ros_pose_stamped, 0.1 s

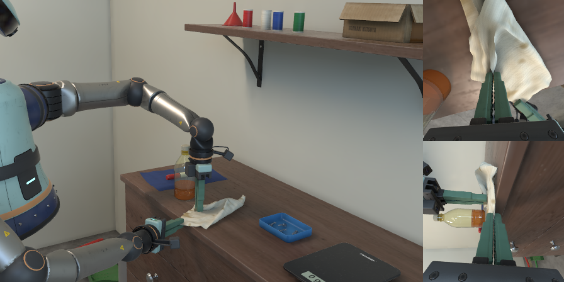R 429 237 -1, 29 95 -15, -4 -14 -99, 2. L 467 321 18, 0 -1 -100, 52 -85 0, 2. Camera 727 -935 581, -17 95 -28, 98 19 3
right_pose: {position: {x: 0.4290, y: 0.2368, z: -0.0005}, orientation: {x: -0.749, y: 0.109, z: -0.099, w: 0.646}}
right_gripper: {position: 0.0019}
left_pose: {position: {x: 0.4665, y: 0.3213, z: 0.0177}, orientation: {x: 0.963, y: 0.270, z: -0.003, w: 0.002}}
left_gripper: {position: 0.0019}

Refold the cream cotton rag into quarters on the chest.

right_pose: {position: {x: 0.4297, y: 0.2360, z: 0.0065}, orientation: {x: -0.749, y: 0.109, z: -0.099, w: 0.646}}
right_gripper: {position: 0.0000}
left_pose: {position: {x: 0.4681, y: 0.3226, z: 0.0227}, orientation: {x: 0.963, y: 0.270, z: -0.003, w: 0.003}}
left_gripper: {position: 0.0000}
